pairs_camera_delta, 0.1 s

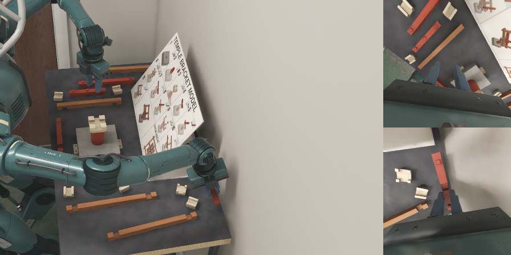R 64 191 1596, 19 61 77, 95 -32 1, 15. L -328 -142 1771, -11 68 73, 74 54 -40, 34. Base. Camera 2200, 11 -68 -73

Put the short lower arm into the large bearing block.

R: position x=+0 y=+0 z=+0 grip=-7 | L: position x=-6 y=-12 z=+28 rotation rx=-1.0 ry=+6.1 rz=+6.6
